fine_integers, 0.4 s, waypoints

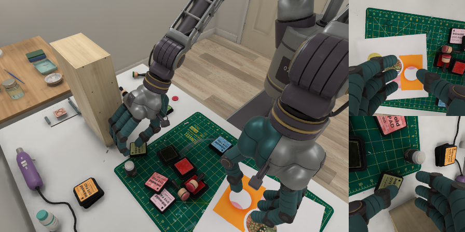R 1074 -159 71, 49 -9 -87, 86 -13 50, 40, tips 0 -36 232, 37 33 234, 0 33 234, -37 32 235. L 979 260 185, 13 1 -99, 13 -99 1, 44, tips 0 38 232, 37 -35 235, 0 -35 235, -37 -35 234. Camera 1273 311 707, -46 -52 -72, -75 67 -1
107379,-15892,7094,20548,17575,4590,4010,0,-3568,23182,3685,3262,23449,0,3272,23418,-3685,3223,23463,97921,25959,18465,-31260,-2014,-2118,4432,0,3750,23190,3685,-3460,23470,0,-3512,23512,-3685,-3480,23437

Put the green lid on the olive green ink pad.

106339,-16297,5614,20572,17560,4708,3985,0,-3506,23125,3685,3324,23427,0,3309,23429,-3685,3277,23486,97917,25946,18493,-31263,-2016,-2115,4452,0,3709,23178,3685,-3414,23480,0,-3481,23502,-3685,-3495,23436
